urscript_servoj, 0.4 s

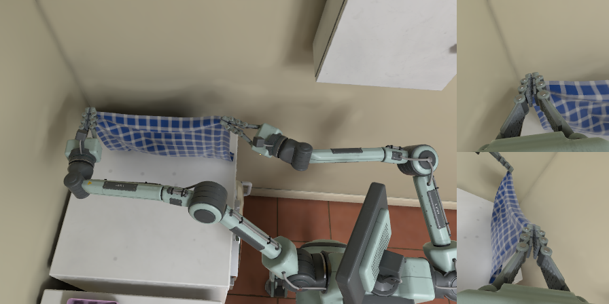R joints 117 -15 -81 80 -132 43 41, 461 440 1151, 50 84 -20, 81 -38 45, 2. L joints 155 44 100 53 102 76 83, 456 844 1152, 98 14 -14, 14 -99 0, 2. Torso joints 248. Camera -124 434 2070, 47 0 -88, 6 -100 3
servoj([2.0340, -0.2698, -1.4088, 1.4036, -2.3005, 0.7581, 0.7213]) # right
rq_move(251) # right
servoj([2.7077, 0.7638, 1.7484, 0.9233, 1.7718, 1.3241, 1.4471]) # left
rq_move(252) # left
set_torso([0.248])

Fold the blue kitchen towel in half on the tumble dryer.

servoj([2.0010, -0.2837, -1.4371, 1.5445, -2.2370, 0.8078, 0.7523]) # right
rq_move(255) # right
servoj([2.6520, 0.8203, 1.5803, 0.9214, 1.6973, 1.4925, 1.4394]) # left
rq_move(254) # left
